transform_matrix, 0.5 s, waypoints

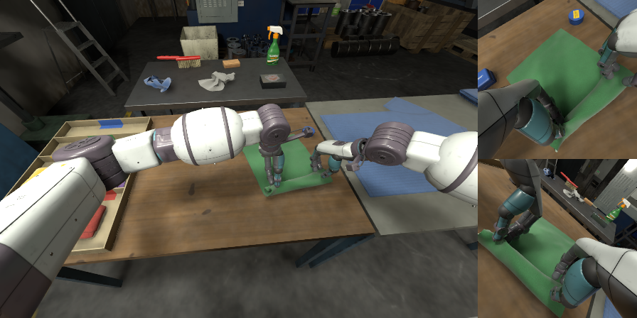R 566 -350 862, -5 -2 -100, 94 34 -6, 15, tips 21 40 153, 30 76 155, 6 76 155. L 548 -177 849, -55 -9 -83, -84 4 55, 0, tips 23 -45 154, 31 -66 154, 6 -64 153. Base. Head -6 50. Camera 205 -8 1406, 63 -6 -77, -10 -100 0
right matrix: -0.336 0.940 -0.052 0.566 0.942 0.335 -0.020 -0.350 -0.001 -0.056 -0.998 0.862; gripper: 0.015; thumb: 0.021 0.040 0.153; index: 0.030 0.076 0.155; middle: 0.006 0.076 0.155
left matrix: 0.018 -0.837 -0.546 0.548 -0.995 0.037 -0.090 -0.177 0.095 0.545 -0.833 0.849; gripper: 0.000; thumb: 0.023 -0.045 0.154; index: 0.031 -0.066 0.154; middle: 0.006 -0.064 0.153
base: 0.000 0.000 0.000
head: -0.099 0.881

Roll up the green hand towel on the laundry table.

right matrix: -0.327 0.913 0.244 0.550 0.944 0.330 0.031 -0.352 -0.052 0.240 -0.969 0.856; gripper: 0.026; thumb: 0.022 0.034 0.153; index: 0.030 0.082 0.155; middle: 0.006 0.081 0.155
left matrix: 0.018 -0.838 -0.546 0.547 -0.995 0.037 -0.089 -0.177 0.095 0.545 -0.833 0.849; thumb: 0.024 -0.074 0.141; index: 0.029 -0.048 0.147; middle: 0.007 -0.059 0.151
